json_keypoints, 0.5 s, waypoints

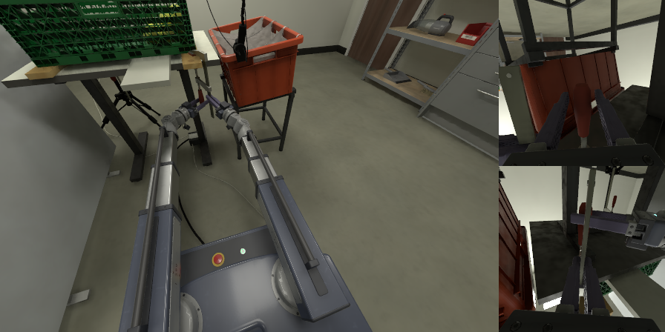R 852 -69 575, 87 44 23, -46 89 0, 6. L 933 -34 520, 70 -72 0, 72 70 0, 43. Camera 35 -23 978, 62 -19 -76, -29 -96 0
{"right": {"points": [747.8, -121.6, 546.8, 857.5, -80.0, 574.9, 845.8, -57.1, 575.0]}, "left": {"points": [849.3, 51.8, 519.5, 955.6, -12.1, 520.0, 910.4, -56.2, 520.1]}}

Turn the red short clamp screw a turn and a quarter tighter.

{"right": {"points": [747.6, -120.8, 548.1, 856.5, -77.2, 575.3, 847.4, -59.1, 575.3]}, "left": {"points": [885.8, 74.6, 519.4, 961.5, -23.7, 519.9, 903.3, -48.2, 520.1]}}
